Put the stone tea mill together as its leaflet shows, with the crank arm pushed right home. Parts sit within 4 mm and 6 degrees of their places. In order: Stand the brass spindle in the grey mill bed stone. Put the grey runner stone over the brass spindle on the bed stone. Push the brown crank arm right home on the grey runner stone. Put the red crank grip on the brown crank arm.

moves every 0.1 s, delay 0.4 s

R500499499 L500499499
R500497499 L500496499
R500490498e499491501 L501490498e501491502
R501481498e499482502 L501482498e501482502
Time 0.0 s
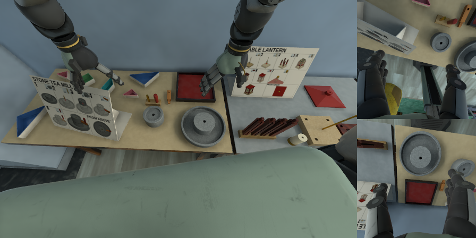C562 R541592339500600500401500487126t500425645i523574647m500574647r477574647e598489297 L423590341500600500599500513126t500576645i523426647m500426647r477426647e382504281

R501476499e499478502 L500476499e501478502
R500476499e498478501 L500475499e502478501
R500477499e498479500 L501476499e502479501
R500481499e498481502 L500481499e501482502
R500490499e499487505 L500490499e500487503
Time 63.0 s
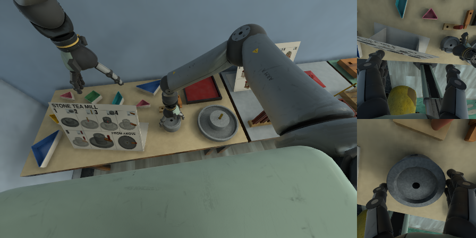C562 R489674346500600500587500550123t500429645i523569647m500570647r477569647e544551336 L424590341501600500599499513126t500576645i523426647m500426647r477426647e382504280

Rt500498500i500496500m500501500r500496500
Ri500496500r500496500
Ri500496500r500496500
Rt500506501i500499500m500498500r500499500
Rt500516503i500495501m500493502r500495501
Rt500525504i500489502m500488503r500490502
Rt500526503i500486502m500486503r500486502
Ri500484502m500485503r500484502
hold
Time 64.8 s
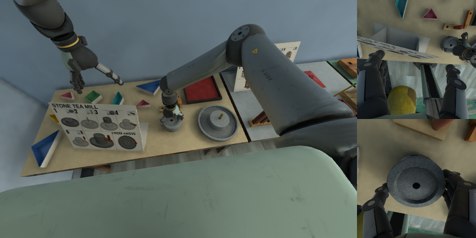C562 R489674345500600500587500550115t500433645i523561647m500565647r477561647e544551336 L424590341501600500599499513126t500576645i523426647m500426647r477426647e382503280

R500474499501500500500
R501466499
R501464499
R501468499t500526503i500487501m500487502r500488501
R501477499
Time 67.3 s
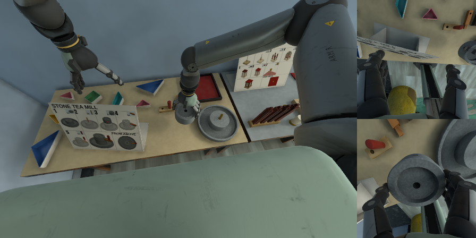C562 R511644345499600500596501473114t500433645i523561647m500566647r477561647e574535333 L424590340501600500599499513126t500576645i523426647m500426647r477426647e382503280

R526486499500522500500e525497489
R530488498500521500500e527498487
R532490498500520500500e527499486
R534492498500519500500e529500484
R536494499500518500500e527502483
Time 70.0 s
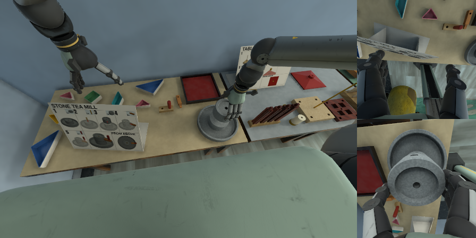C562 R563639345498600501515501401114t500434646i523561647m500566647r477561647e620537306 L423590341500600500599500513126t500576645i523426647m500426647r477426647e381503280

hold
R499494498
R498496498500500500500
R498497499499500501500
R498498500
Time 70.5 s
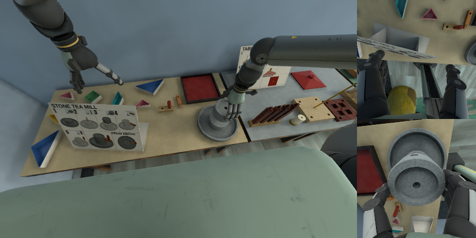C562 R563639345498600500515501401114t500433645i523561647m500566647r477561647e620537306 L423590341500600500599500513126t500576645i523426647m500426647r477426647e381503280

R498498500
R498499498
R499499498500500500500
R499500498
R499502499
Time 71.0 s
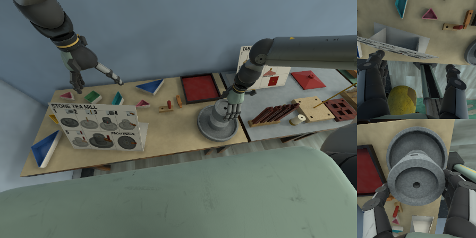C562 R562640345497600499515500401114t500433645i523561647m500566647r477561647e620538307 L423590341500600500599500513126t500576645i523426647m500426647r477426647e381503280

R499505498
R499506498
R499507499
R500508499
R499508498
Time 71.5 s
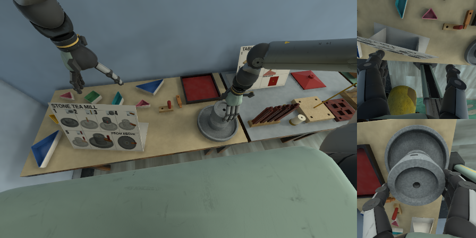C562 R562645345497600499515499401114t500434645i523561647m500566647r477561647e619540308 L423590341500600500599500513126t500576645i523426647m500426647r477426647e381503280

R499506498
R499503498
R499500499
R499499499e501507500
R499498499
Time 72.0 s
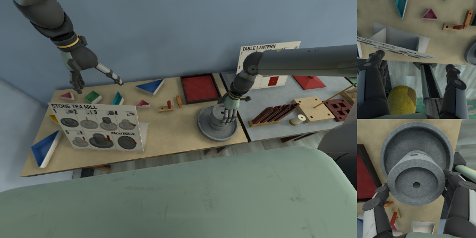C562 R562653345497600499515499401114t500434645i523561647m500566647r477561647e617543310 L423590341500600500599500513126t500576645i523426647m500426647r477426647e381503280

R499498498500501500500
hold
hold
R499502498t500517503i500492501m500491502r500491501
Rt500504501i500498500m500498500r500498500
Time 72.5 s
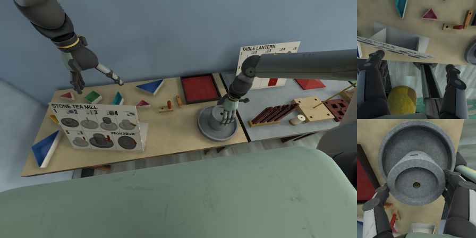C562 R562655345497600499515499401114t500434645i523561647m500566647r477561647e618546311 L423590341500600500599500513126t500576645i523426647m500426647r477426647e381504280

Rt500499500i500500501m500500501r500500501
Ri500500501m500500501r500500501
Rt500499500i500500501m500500501r500500501
Ri500501500m500501500r500501500
Rt500497500i500503500m500503500r500503500
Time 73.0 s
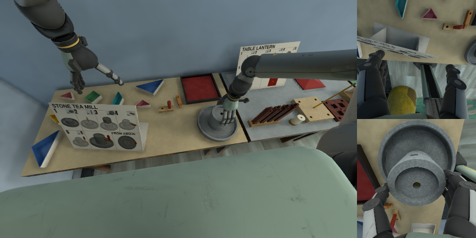C562 R562655346497600499515499401117t500432645i523563647m500567647r477563647e618546311 L423590341500600500599500513126t500576645i523426647m500426647r477426647e381504281

Rt500493500i500508500m500505500r500508500
Rt500495501
Rt500496500i500507499m500502499r500506499
Rt500499500
Ri500502500
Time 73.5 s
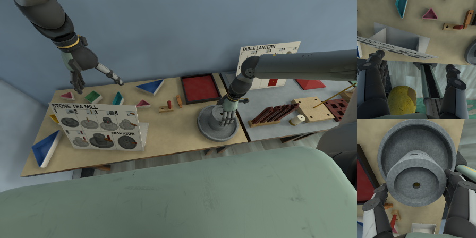C562 R562655345497600499514499401123t500429645i523565647m500570647r477566647e618546311 L423590341500600500599500513126t500576645i523426647m500426647r477426647e382504281

R500495499m500501500r500501500
R500484499r500501500
R497475501501498500500
R488473508501491499500
R477477516502484498500
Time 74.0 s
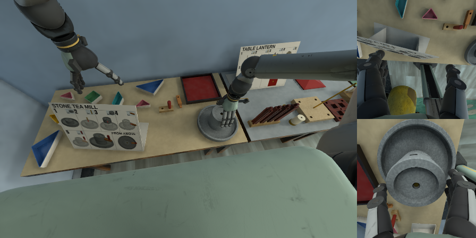C562 R562655345497600499514499401126t500424645i523574646m500573646r477573647e618546310 L423590341500600500599500513126t500576645i523426647m500426647r477426647e381504280

R465487525503476498500
R457497530503471498500
R454501532503469497500e450493533
R455501531504469497500
R456499531505469498500
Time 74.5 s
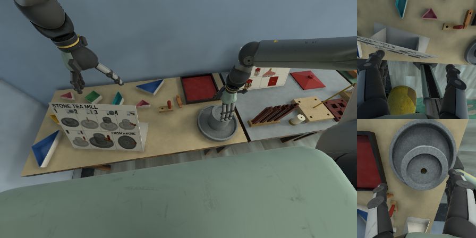C562 R553644353499600502537502407126t500424645i523574647m500574647r477574647e610541317 L423590341500600500599500513126t500576645i523426647m500426647r477426647e381504281

R456500530504470498500
R457500530504470498500
R457501531504469498500
R458501531504469498500
R459505530505470498500
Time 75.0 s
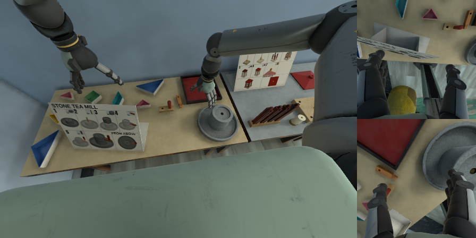C562 R531644369501600507579503439126t500424645i523574647m500574647r477574647e590538329 L424590341500600500599500513126t500576645i523426647m500426647r477426647e382503280

R464515527505472499500
R471526521504475499500
R483536512503481499500
R493539505502488500500
R500533501502493501500e494529500
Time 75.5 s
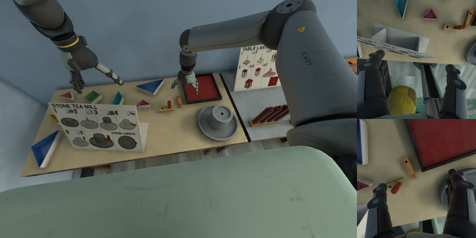C562 R506648389499599514600501499126t500424645i523574647m500574647r477574647e558541336 L424590341501600500599499513126t500576645i523426647m500426647r477426647e382503280

R503522499502496501500
R503510499
R501503498
hold
hold
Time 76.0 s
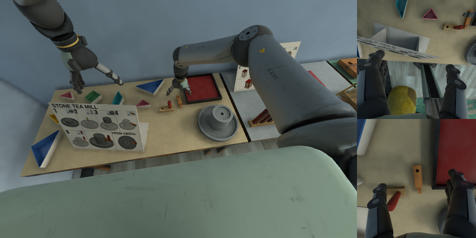C562 R501665393496599516598500521126t500424645i523574647m500574647r477574647e549552336 L424590341501600500599499513126t500576645i523426647m500426647r477426647e382504280

hold
R502499499
hold
hold
hold
hold
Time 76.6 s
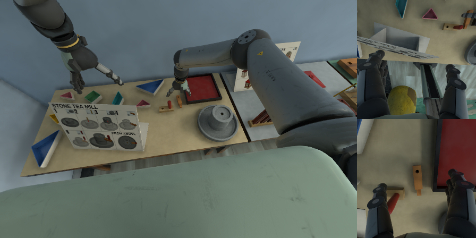C562 R501667393496598517598500522126t500424645i523574647m500574647r477574647e550554336 L424590341501600500599499513126t500576645i523426647m500426647r477426647e382504280

R502499499
R503499499
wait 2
Rt500501500
R501500499t500504500i500496500m500496500r500496500
R501501499t500508500i500492500m500493500r500492500
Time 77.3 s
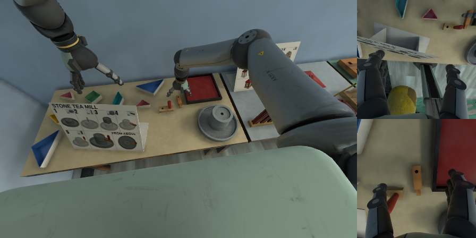C562 R501667393496598517598500522126t500424645i523574647m500574647r477574647e550554336 L424590341501600500599499513126t500576645i523426647m500426647r477426647e382504280

R501502498t500510500i500490500m500490500r500490500
R501503498t500510500i500490500m500490500r500490500
R501504498500499500500t500509500i500490500m500490500r500490500
R501504499t500507500i500490500m500490500r500490500
R500504499t500506499i500490499m500489499r500489499
R500505498t500506499i500490499m500489499r500489499
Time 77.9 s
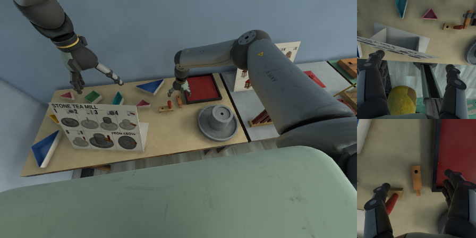C562 R501668393496598517598500522114t500433645i523564647m500565647r477564647e550555336 L424590341501600500599499513126t500576645i523426647m500426647r477426647e382504280

R501505498t500507500i500489500m500490500r500489500
R501505498t500508500i500489500m500490500r500489500
R501505499t500509500i500489500m500489500r500489500
R501506499t500510500i500488500m500488500r500488500
R501507499t500510499i500488500m500488500r500488500
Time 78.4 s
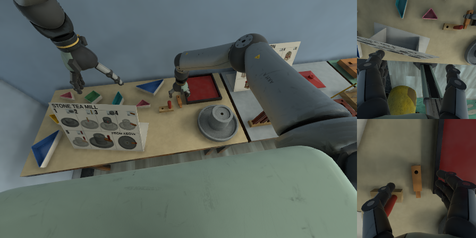C562 R501671392496599517597500523085t500444645i523547646m500547646r477547646e549557336 L424590341501600500599499513126t500576645i523426647m500426647r477426647e382504280

R501507499t500510500i500495500m500495500r500495500
R501507499t500510500i500495500m500495500r500495500
R501507499t500510500
R501507498i500499500m500499500r500500501
R501507498t500505499i500496499m500496499r500496499
